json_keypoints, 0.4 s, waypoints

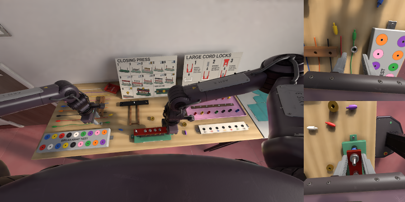R 325 -101 101, 0 0 -100, -100 -5 0, 34. L 406 339 70, 0 0 -100, -100 -6 0, 37. Base. Head -2 56. Camera 126 0 691, 55 -2 -83, -3 -100 0
{"right": {"points": [325.0, -100.9, 221.2, 351.7, -99.6, 101.1, 298.1, -102.5, 101.2]}, "left": {"points": [405.9, 338.5, 190.2, 377.0, 337.1, 70.2, 434.3, 340.3, 70.1]}, "base": [0.0, 0.0, 0.000], "head": [-0.028, 0.981]}

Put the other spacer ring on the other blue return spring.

{"right": {"points": [336.9, -139.4, 253.0, 368.6, -137.9, 133.0, 305.1, -141.3, 133.0]}, "left": {"points": [406.3, 339.0, 148.5, 377.4, 337.7, 28.6, 434.8, 340.9, 28.5]}, "base": [0.0, -0.1, 0.000], "head": [-0.030, 0.981]}
